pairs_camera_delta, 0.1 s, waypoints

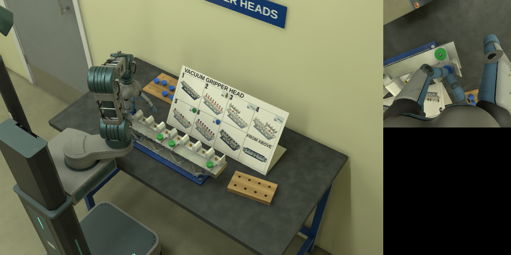R -272 -91 2084, 3 70 71, 21 -70 68, 0, tips 0 -9 156, 107 0 151, 0 7 155, -106 0 152. Base. Camera 1579, -3 -70 -71

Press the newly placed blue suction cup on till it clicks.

position x=+0 y=+4 z=+3 grip=+35 thumb thumb_x=+0 thumb_y=-18 thumb_z=+2 index index_x=+16 index_y=+0 index_z=-12 middle middle_x=+0 middle_y=+21 middle_z=+2 ring ring_x=-16 ring_y=+0 ring_z=-12 | base forward=+1 left=+0 turn_left=+0.0
